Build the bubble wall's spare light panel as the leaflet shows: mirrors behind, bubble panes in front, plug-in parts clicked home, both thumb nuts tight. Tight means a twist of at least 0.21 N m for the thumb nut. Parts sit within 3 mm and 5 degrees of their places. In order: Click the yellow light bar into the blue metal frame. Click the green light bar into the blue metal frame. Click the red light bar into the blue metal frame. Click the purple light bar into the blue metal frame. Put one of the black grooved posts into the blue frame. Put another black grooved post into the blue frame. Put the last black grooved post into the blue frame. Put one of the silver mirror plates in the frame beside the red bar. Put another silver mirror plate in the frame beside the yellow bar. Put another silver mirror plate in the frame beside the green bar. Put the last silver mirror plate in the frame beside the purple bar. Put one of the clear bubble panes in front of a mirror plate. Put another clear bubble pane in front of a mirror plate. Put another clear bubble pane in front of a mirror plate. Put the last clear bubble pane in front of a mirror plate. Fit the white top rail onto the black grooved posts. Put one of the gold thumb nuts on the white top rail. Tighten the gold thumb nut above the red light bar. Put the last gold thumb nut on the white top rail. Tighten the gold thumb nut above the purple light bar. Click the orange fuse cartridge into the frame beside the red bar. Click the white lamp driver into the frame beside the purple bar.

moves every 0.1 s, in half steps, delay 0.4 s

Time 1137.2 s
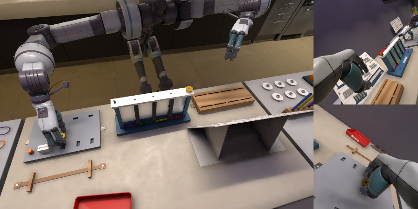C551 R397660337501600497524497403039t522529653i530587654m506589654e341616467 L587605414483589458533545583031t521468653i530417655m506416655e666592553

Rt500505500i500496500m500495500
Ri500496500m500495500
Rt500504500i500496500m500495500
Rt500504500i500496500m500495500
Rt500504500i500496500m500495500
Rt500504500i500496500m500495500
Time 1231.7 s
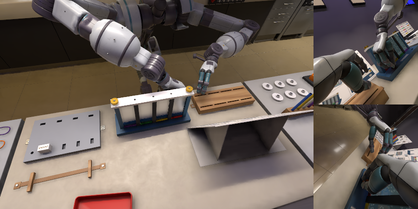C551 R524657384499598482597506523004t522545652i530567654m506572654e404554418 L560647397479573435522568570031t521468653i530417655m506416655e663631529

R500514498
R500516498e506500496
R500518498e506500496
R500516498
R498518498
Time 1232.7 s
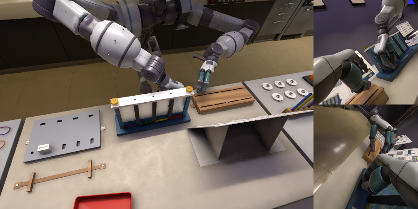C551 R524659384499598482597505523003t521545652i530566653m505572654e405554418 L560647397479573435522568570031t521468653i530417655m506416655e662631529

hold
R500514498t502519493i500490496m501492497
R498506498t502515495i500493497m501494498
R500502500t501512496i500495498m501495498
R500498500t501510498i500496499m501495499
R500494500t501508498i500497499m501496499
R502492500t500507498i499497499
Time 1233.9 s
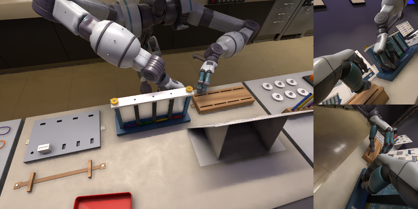C551 R524658384498598482597506523005t522544653i530567654m506573655e404554418 L560647397479573435522568570031t521468653i530417655m506416655e662631529

Rt499504499i500498499
hold
hold
R500500500t500511496i499494498m501494497
R500502500t501520493i499489496m501491496
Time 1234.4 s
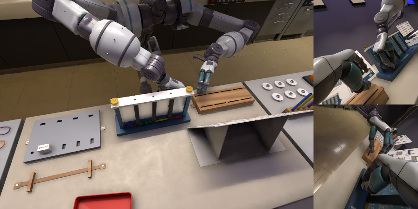C551 R524657384499598482597506523006t522544653i530567654m505573655e404554418 L560647397479573435522568570031t521468653i530417655m506416655e662631529

R500504500t502526490i499485494m501489495
R500506500
R500508498t501522492i500488495
R500512498t502523491i500487495m501488495
R500516498t502525490i499487494
R500520498
R500522498i499489495m501487494
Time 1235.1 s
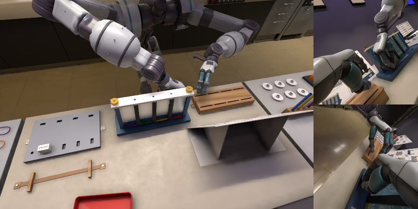C551 R524658384499598482597505523003t522546652i530565653m506573655e404554418 L560647397479573435522568570031t521468653i530417655m506416655e662631529

R500524496
R500528496m501489495
R500528496
R500530496
R500532496
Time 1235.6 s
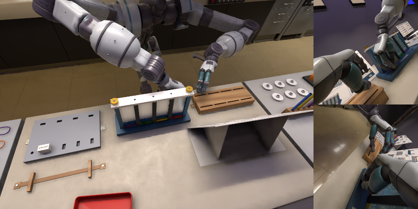C551 R524659384499598481597505523001t522546652i530563652m505573655e405555417 L560647398479573435522568570031t521468653i530417655m506416655e662631529

hold
hold
R500530496
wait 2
R500520496t501519493i499495497m501492497
R500512498t500513496i499498499m501494498e506498498
R500506498t500509498i499500500m501494499e506496500
R500502498t500507498i499501500m501495499
R500500498t500505499i499502501m501495499
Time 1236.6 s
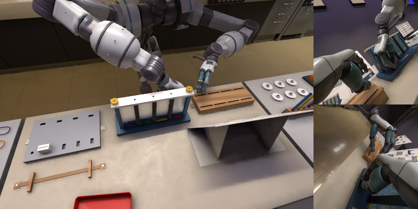C551 R524659384499598481597505523001t523546652i531562652m505573654e404555417 L560647398479573435522568570031t521468653i530417655m506416655e662631529

R500498498t499504499i500502501
Rt499503499i500503501m501495498
R502500498t499502499
Rm501495498
hold
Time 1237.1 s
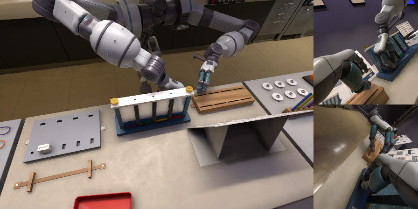C551 R524658384499598482597506523003t522545653i530563653m505574655e405554418 L560647397479573435522568570031t521468653i530417655m506416655e663631529

R500498498t499502500i500503501m500496499
R500496498
R500494500
Rt499502499
R500494500m501496498
R500494500
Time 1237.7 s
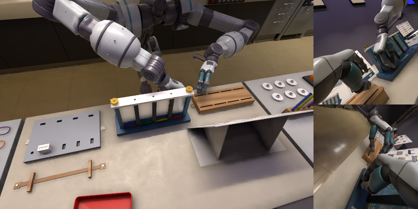C551 R524658384499598482597506523005t523544653i530565653m505574656e405554418 L560647397479573435522568570031t521468653i530417655m506416655e662631529

hold
Ri500499500
hold
hold
hold
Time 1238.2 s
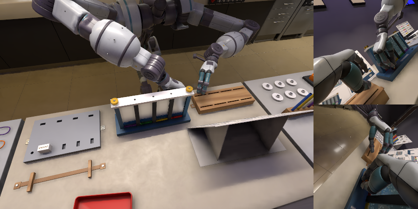C551 R524657384499598482597506523007t523543653i530567654m506574656e404554418 L560647397479573435522568570031t521468653i530417655m506416655e662631529

Rt500501500m500498499
Rt500501500i500501500m500500501
Rt500499500m500501500
Ri500501500
Rt500499500i500501500m500501499
Rt500498500i500502500m500501500
Rt500495500i500506500m500505500
Rt499492500i500512500m500507499
Rt499490500i500514501m500508499
Rt499493500
Rt500497500
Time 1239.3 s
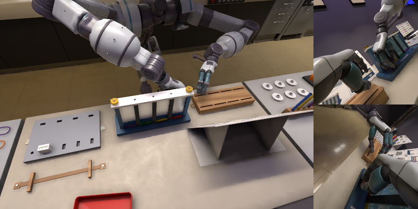C551 R524657384499598482597506523010t523542653i530569654m506576656e404554418 L560647397479573435522568570031t521468653i530417655m506416655e662631529

hold
hold
hold
R500496500
R500488500
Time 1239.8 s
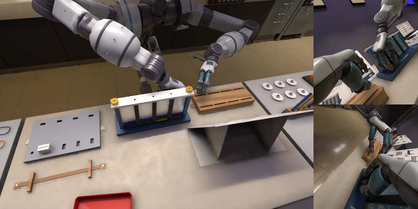C551 R524657384499598482597506523033t522531653i530584655m506585655e404554418 L560647397479573435522568570031t521468653i530417655m506416655e662631529

R500478502
R498472506
R498476510
R498482512
R498488510
R500492506
R500496504
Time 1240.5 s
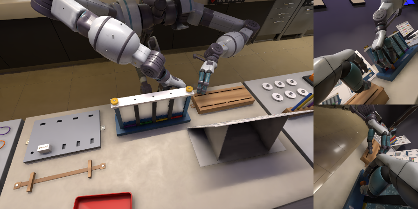C551 R524653384499598482597506523033t522531653i530584655m506585655e403553420 L560647397479573435522568570031t521468653i530417655m506416655e662631529

R500498502
hold
hold
hold
hold
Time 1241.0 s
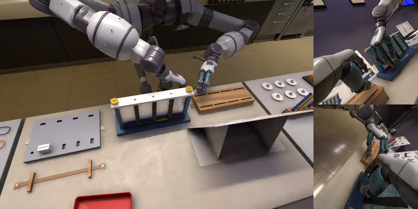C551 R524650386499598482597506523033t522531653i530584655m506585655e402551421 L560647397479573435522568570031t521468653i530417655m506416655e662631529

R500504498t500502500i499498500m500498500
R502508494
R502516490
R502524490
R502526490
R502522492e510504494
R500520496e510500496
R500516500e504502496
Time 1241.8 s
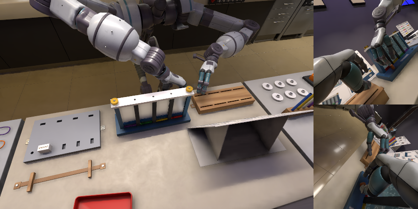C551 R524652385498598482597506524030t522533653i529583655m506583655e403553420 L560647397479573435522568570031t521468653i530417655m506416655e662631529

R500512502
R500508500
hold
hold
R500500500t500502500i500497500m500497500
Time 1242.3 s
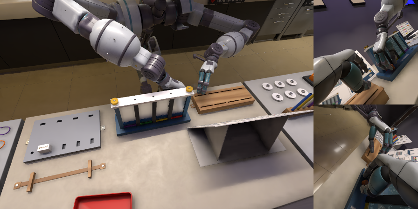C551 R524658384498598482597506523029t522533653i529582655m506583655e405554418 L560647397479573435522568570031t521468653i530417655m506416655e663631529

Rt500505500i500494500m500494500
Ri500494500m500494500
Rt500505500i500493500m500494500
Rt500504500i500494500m500494500
Rt499504500i500493500m500494500
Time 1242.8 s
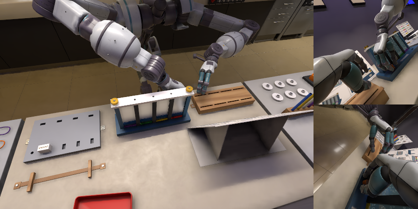C551 R524658384499598482597506523024t522535653i529580655m506580655e405554418 L560647397479573435522568570031t521468653i530417655m506416655e663631529

Rt499504500i500493499m500499499
Rt500505500i500493499
Rt500503499i500498499m500496499
Rt501507497i500497498m500494498
Rt501509497i500495498m500493498
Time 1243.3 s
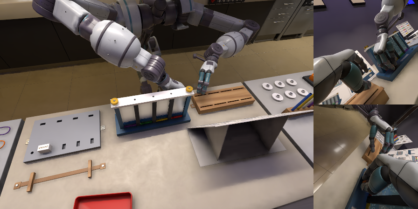C551 R524658384499598482597506523011t522541653i529570655m506573656e405554418 L560647397479573435522568570031t521468653i530417655m506416655e663631529

hold
R500500500
Rm501494498
Rt500509498
hold
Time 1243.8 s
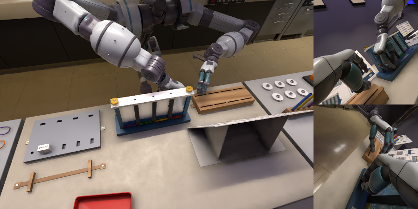C551 R524658384499598482597506524006t522543653i530566654m505573655e405554418 L560647397479573435522568570031t521468653i530417655m506416655e663631529

hold
R500498500
R502496500
R502494500
R500492500t501510497i500497499m500492497
R500492498t501511496i500496498
R500492500t500512496i500495498m501491496
R500492500t500512496
Rt499513496i499494498m501491496
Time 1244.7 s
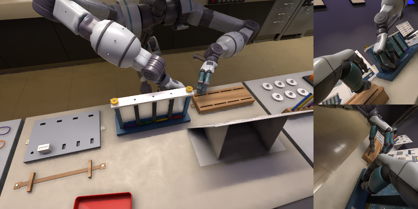C551 R524658384498598482597506524005t522543653i530565654m506573656e405554418 L560647397479573435522568570031t521468653i530417655m506416655e663631529

R500494500
R500494500
hold
hold
hold
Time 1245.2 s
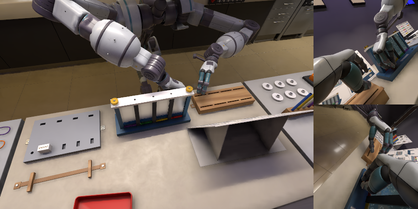C551 R524657384499598482597506524004t523544653i530564653m506572656e405554418 L560647397479573435522568570031t521468653i530417655m506416655e663631529

R500496500
R500494500t498508497i500498499
R498492500t498510497i500497499
R498494500t498509497i500498499
R500496500i500499500
R500496500
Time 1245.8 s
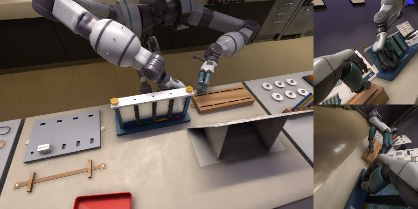C551 R524656384499598482597506523004t523544653i529564653m506572656e404554418 L560647397479573435522568570031t521468653i530417655m506416655e663631529

hold
R500498500
hold
hold
hold
